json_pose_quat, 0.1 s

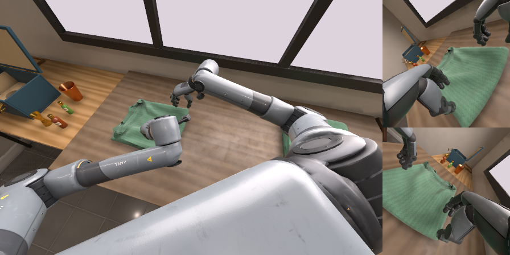R 559 -159 91, 0 0 -100, 61 80 0, 44, tips 17 17 124, 26 77 125, 6 77 124, -15 77 121. L 421 -4 100, 0 0 -100, -90 -44 0, 43, tips 17 -17 123, 26 -77 125, 6 -77 124, -15 -77 121. Base. Head -22 58. Camera 113 -26 614, 49 -20 -85, -38 -93 0
{"right": {"position": [0.559, -0.159, 0.091], "rotation": [0.000, 0.320, 0.947, 0.000], "gripper": 0.044, "thumb": [0.017, 0.017, 0.124], "index": [0.026, 0.077, 0.125], "middle": [0.006, 0.077, 0.124], "ring": [-0.015, 0.077, 0.121]}, "left": {"position": [0.421, -0.004, 0.100], "rotation": [0.002, 0.849, -0.528, 0.001], "gripper": 0.043, "thumb": [0.017, -0.017, 0.123], "index": [0.026, -0.077, 0.125], "middle": [0.006, -0.077, 0.124], "ring": [-0.015, -0.077, 0.121]}, "base": [0.000, 0.000, 0.000], "head": [-0.385, 1.011]}

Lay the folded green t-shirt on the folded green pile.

{"right": {"position": [0.555, -0.161, 0.086], "rotation": [-0.001, 0.320, 0.947, 0.000], "thumb": [0.017, 0.016, 0.124]}, "left": {"position": [0.413, -0.011, 0.094], "rotation": [0.002, 0.884, -0.467, 0.001], "gripper": 0.044}}
